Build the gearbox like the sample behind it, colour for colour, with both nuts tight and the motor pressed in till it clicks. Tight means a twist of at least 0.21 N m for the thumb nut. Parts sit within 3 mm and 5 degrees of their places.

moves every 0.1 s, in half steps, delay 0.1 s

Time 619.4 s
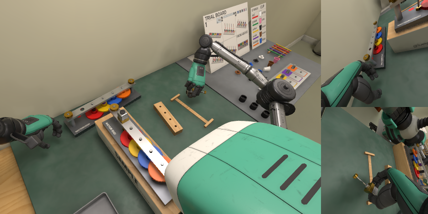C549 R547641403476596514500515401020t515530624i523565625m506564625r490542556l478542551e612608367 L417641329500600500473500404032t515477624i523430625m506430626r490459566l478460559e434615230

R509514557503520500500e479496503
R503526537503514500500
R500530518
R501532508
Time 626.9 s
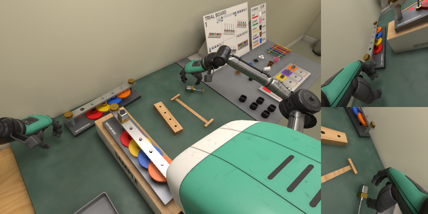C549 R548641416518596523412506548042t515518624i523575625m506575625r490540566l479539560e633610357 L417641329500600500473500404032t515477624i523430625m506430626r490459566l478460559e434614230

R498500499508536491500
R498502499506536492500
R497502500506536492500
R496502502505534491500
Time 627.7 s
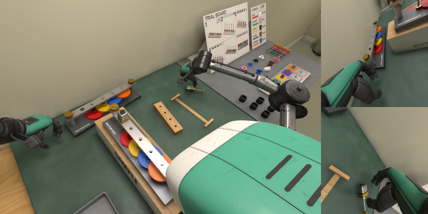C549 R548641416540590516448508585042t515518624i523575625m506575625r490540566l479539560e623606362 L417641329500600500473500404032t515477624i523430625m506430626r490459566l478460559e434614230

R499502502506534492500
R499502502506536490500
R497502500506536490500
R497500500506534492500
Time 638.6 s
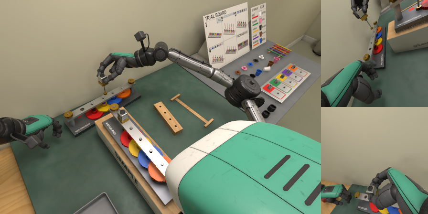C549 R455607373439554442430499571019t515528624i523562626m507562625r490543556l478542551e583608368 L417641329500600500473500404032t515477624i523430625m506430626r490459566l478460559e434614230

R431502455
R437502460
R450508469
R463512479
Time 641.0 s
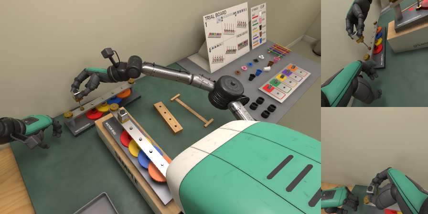C549 R436616362439554443433502574019t515528624i523561626m507562625r490543556l478542551e566607363 L417641329500600500473500404032t515477624i523430625m506430626r490459566l478460559e434614230

hold
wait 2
R501500498
hold
R501502498
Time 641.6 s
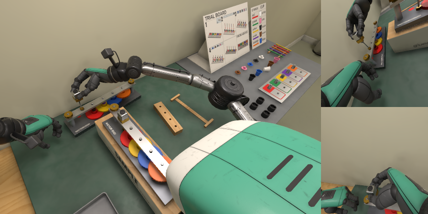C549 R436616362439554443433502574019t515528624i523561626m507562625r490543556l478542551e566607363 L417641329500600500473500404032t515477624i523430625m506430626r490459566l478460559e434614230

R500504500
R500506500
R500504500
R503504500
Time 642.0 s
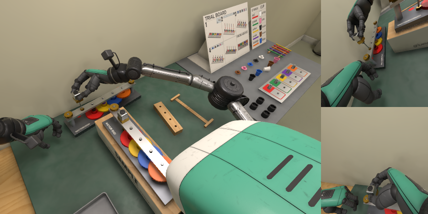C549 R436618362439554443433503574019t515528624i523561626m507562625r490543556l478542551e566607363 L417641329500600500473500404032t515477624i523430625m506430626r490459566l478460559e434614230

hold
hold
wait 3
R500496500
hold
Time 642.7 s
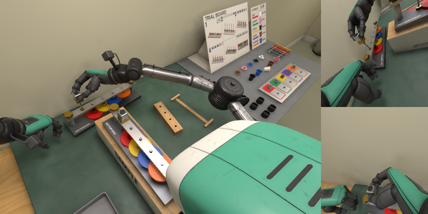C549 R436618362439554443433502574019t515528624i523561626m507562625r490543556l478542551e566608363 L417641329500600500473500404032t515477624i523430625m506430626r490459566l478460559e434614230

hold
hold
R501502498
R501506498
R502508501
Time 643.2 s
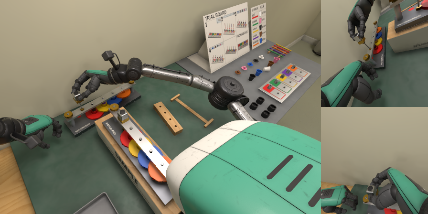C549 R436619362439554443433502574019t515528624i523561626m507562625r490543556l478542551e566608363 L417641329500600500473500404032t515477624i523430625m506430626r490459566l478460559e434614230

R502508501
R500508500
R501506498
R501504498
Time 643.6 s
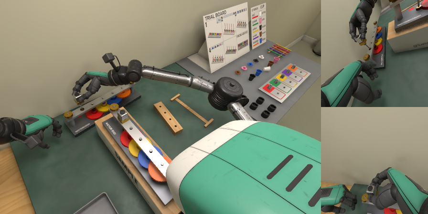C549 R436620362439554443433502574019t515528624i523561626m507562625r490543556l478542551e566609363 L417641329500600500473500404032t515477624i523430625m506430626r490459566l478460559e434614230

Rt506535485m498486494
hold
hold
R500502500
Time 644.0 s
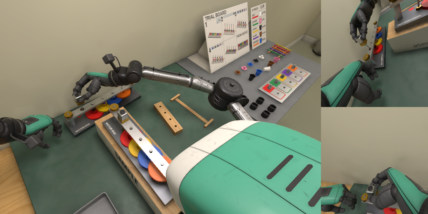C549 R436621362439554443433502574019t515528624i523562626m506562625r490543556l478542551e566609363 L417641329500600500473500404032t515477624i523430625m506430626r490459566l478460559e434614230

R500506500
R501512498
R503516500
R502516501
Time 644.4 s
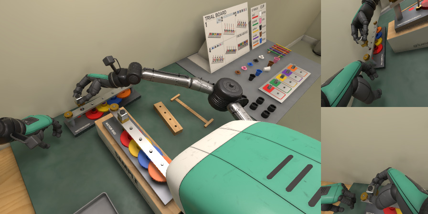C549 R436623362439555443433503574019t515528624i523562626m506562625r490543556l478542551e566610364 L417641329500600500473500404032t515477624i523430625m506430626r490459566l478460559e434614230

R502514501e503500503
R501514498
R501512498
R500506500
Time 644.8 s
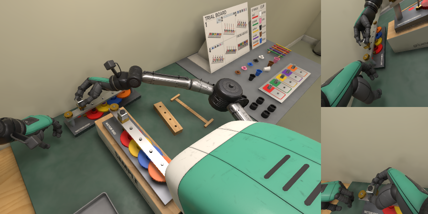C549 R436627362439554443433502574019t515528624i523562626m506562625r490543556l478542551e567611364 L417641329500600500473500404032t515477624i523430625m506430626r490459566l478460559e434614230

R501506498
hold
hold
R500498500
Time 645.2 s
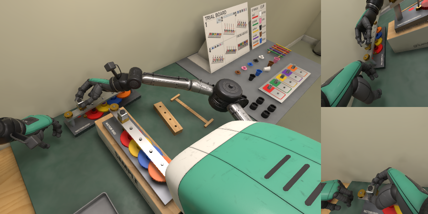C549 R436628362439554443433502574019t515528624i523562626m506562625r490543556l478542551e567611364 L417641329500600500473500404032t515477624i523430625m506430626r490459566l478460559e434614230

hold
Rt504535485m500487494
R501498498503500503500
R500498497505500504500
hold
R500500500502500501500
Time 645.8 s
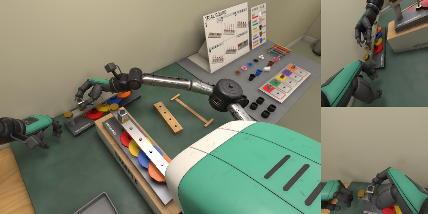C549 R436628362438555444433500574019t515528624i523562626m506562625r490543556l478542551e567611364 L417641329500600500473500404032t515477624i523430625m506430626r490459566l478460559e434614230

hold
hold
R501500498
hold
hold
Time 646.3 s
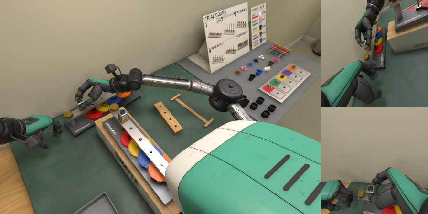C549 R436628362438555444433499574019t515528624i523562626m506562625r490543556l478542551e567611364 L417641329500600500473500404032t515477624i523430625m506430626r490459566l478460559e434614230

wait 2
R501500498
R501502498
R500504500
hold
R500502500
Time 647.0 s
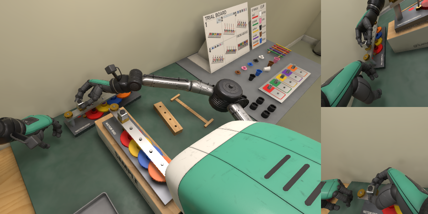C549 R436629362437555444433499574019t515528624i523562626m506562625r490543556l478542551e567612364 L417641329500600500473500404032t515477624i523430625m506430626r490459566l478460559e434614230

R502504501
R502506501
hold
R500500500
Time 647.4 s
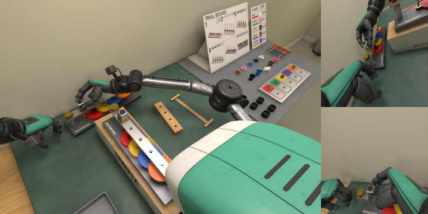C549 R436630362438555444433499574019t515528624i523562626m506562625r490543556l478542551e567612364 L417641329500600500473500404032t515477624i523430625m506430626r490459566l478460559e434614230

hold
hold
R500500500
hold
R500502500
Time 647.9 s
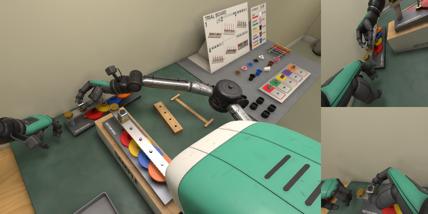C549 R436630362438555444433499574019t515528624i523562626m506562625r490543556l478542551e567612364 L417641329500600500473500404032t515477624i523430625m506430626r490459566l478460559e434614230

R500504500
R500504497
R500506497
hold
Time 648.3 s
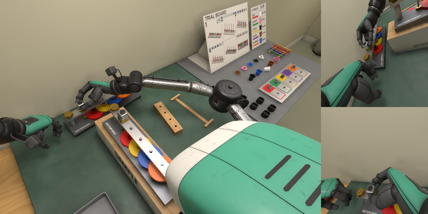C549 R436630362437554444433499574019t515528624i523562626m506562625r490543556l478542551e567613364 L417641329500600500473500404032t515477624i523430625m506430626r490459566l478460559e434614230

R498508499
hold
hold
R498508496
R498508496501500498500
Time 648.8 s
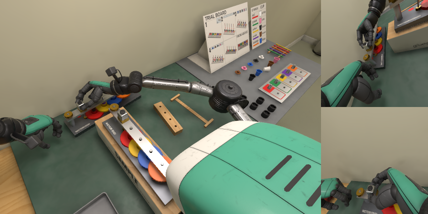C549 R436631362437554444433499574019t515528624i523562626m507562625r490543556l478542551e567613364 L417641329500600500473500404032t515477624i523430625m506430626r490459566l478460559e434614230

R498510496
R497512495
hold
R495514496
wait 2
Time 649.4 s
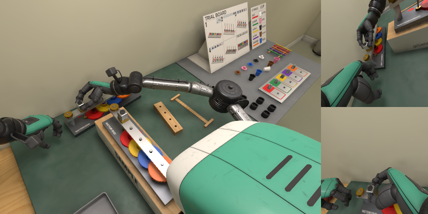C549 R436631362437554445433498574019t516528624i523562626m507562625r490543556l478542551e567613364 L417641329500600500473500404032t515477624i523430625m506430626r490459566l478460559e434614230

R497510497
R498506499
R500502500
R500498500
R500496500
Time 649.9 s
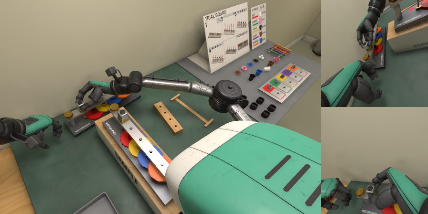C549 R436631362438555445433499574019t515528624i523562626m507562625r490543556l478542551e567613364 L417641329500600500473500404032t515477624i523430625m506430626r490459566l478460559e434614230

R502496501
R502494501
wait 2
R503496500
R503500500
hold
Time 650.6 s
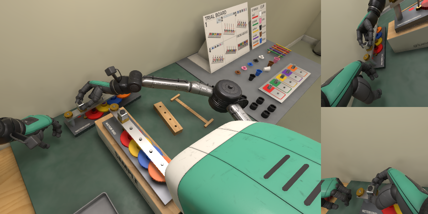C549 R436630362438555445433499574019t515528624i523562626m506562625r490543556l478542551e568613365 L417641329500600500473500404032t515477624i523430625m506430626r490459566l478460559e434614230

hold
Rt501518494i499489496m499493497
Rt500499500i500499500m500499500
Ri500501500m500501500
Rt500499500i499501500m500501500
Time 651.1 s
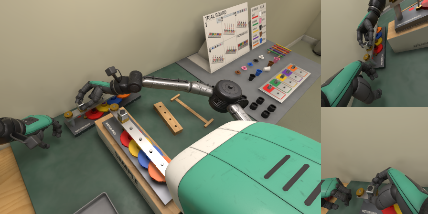C549 R436630362438555445433499574021t515527624i524563626m506563625r490543556l478542551e568613365 L417641329500600500473500404032t515477624i523430625m506430626r490459566l478460559e434614230

R501500498t500499500i499502500m500502500
Rt500498500i500502500m500502500
Rt500493500i500510499m500509500r500498504l500500502
Rt500489500i501514499m500513500r500499504l500499503
Rt500492500i500511499m500511500r500498507l501497504
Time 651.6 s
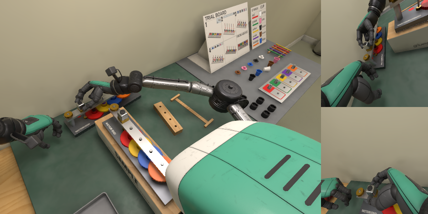C549 R436631362438555445433499574033t515522624i523569626m506569625r490542558l478541552e568613365 L417641329500600500473500404032t515477624i523430625m506430626r490459566l478460559e434614230

Rl501498505
Ri500501500r500500504l500500503
Rr500500502l500500503
Rr500500502
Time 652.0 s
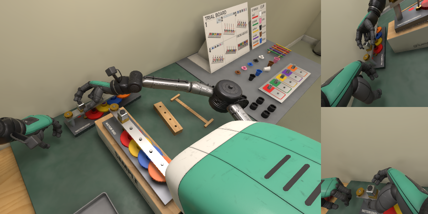C549 R436631362438555445433499574047t515516624i523578625m506578625r490541565l479539558e568613365 L417641329500600500473500404032t515477624i523430625m506430626r490459566l478460559e434614230

Rl500500502
hold
Rr500499501l500500501
hold
R502496501
R503494503 L501498498
R508486506 L500496497
R512478510 L499492494
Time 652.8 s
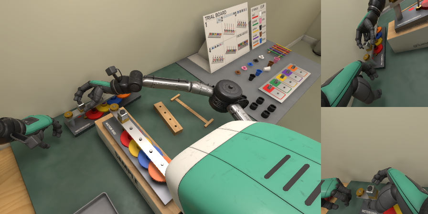C549 R436630362438555445433499574047t515516624i523578625m506578625r490540566l478539559e568613365 L417641329500600500473500404032t515477624i523430625m506430626r490459566l478460559e434614230

R517468517e513486503 L499490492
R522460521 L501488490
R528458523503498497500 L499484489
R533460523506496492500 L499484486
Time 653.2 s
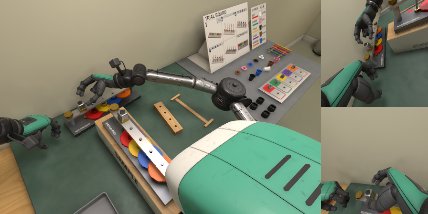C549 R440624366437555445433499574047t515516624i523578625m506578625r490540566l478539559e571610365 L417639328500600500473500404032t515477624i523430625m506430626r490459566l478460559e434613229

R537462521512494489500 L497484485
R539470519516490487500 L499484486
R541474519517490486500 L499482486
R543476517518490484500 L497482487
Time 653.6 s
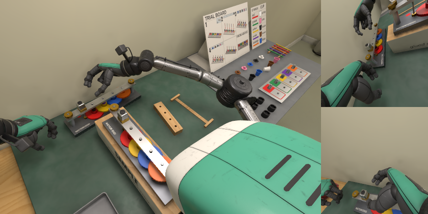C549 R448616371444564447430498571047t515516624i523578625m506578625r490540566l478539559e574607366 L416636325500600500473500404032t515477624i523430625m506430626r490459566l478460559e434613227

R541474516518490484500e513470497 L497482487
R541474516517490483500 L500484487
R543476517517488483500 L500484487
R543478520518488484500 L497484487
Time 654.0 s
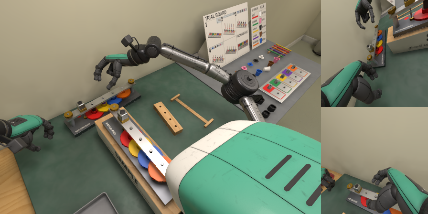C549 R458612375457577452424498566047t515516624i523578625m506578625r490540566l478539559e577601366 L416632322500600500473500404032t515477624i523430625m506430626r490459566l478460559e434612226

R540478518518490484500 L497484487
R537480515517492486500 L497484487
R531482513513492487500 L498486490
R524486512510494491500 L499490492
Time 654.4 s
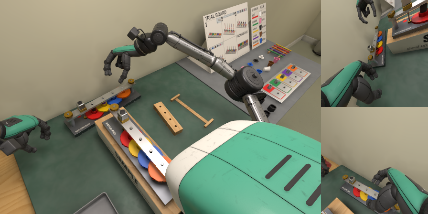C549 R468607379471588461419499559047t515516624i523578625m506578625r490540566l478539559e579596365 L415629319500600500473500404032t515477624i523430625m506430626r490459566l478460559e434611224

R516490508508496494500 L499494494
R510494503504498495500 L500496497
R504496501503498497500 L501496498
R503498500
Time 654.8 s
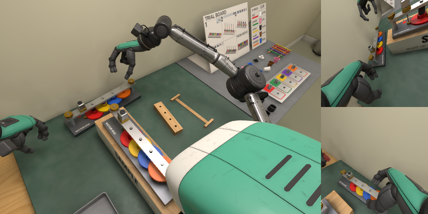C549 R471606381476590465417500556047t515516624i523578625m506578625r490540566l478539559e579595364 L415628318500600500473500404032t515477624i523430625m506430626r490459566l478460559e434611224

hold
hold
hold
hold
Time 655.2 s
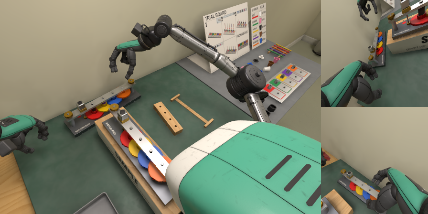C549 R472606381476591465417500556047t515516624i523578625m506578625r490540566l478539559e579595364 L415628318500600500473500404032t515477624i523430625m506430626r490459566l478460559e434611224

hold
hold
hold
hold
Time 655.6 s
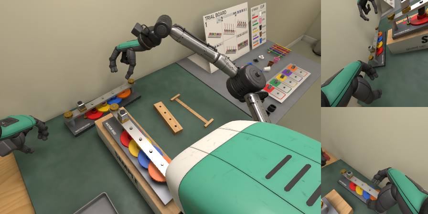C549 R472606381476591465417500556047t515516624i523578625m506578625r490540566l478539559e579595364 L415628318500600500473500404032t515477624i523430625m506430626r490459566l478460559e434611224

hold
hold
hold
hold
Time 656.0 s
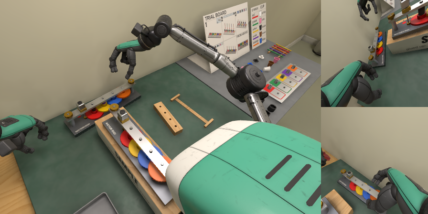C549 R472606381476591465417500556047t515516624i523578625m506578625r490540566l478539559e579595364 L415628318500600500473500404032t515477624i523430625m506430626r490459566l478460559e434611224

done
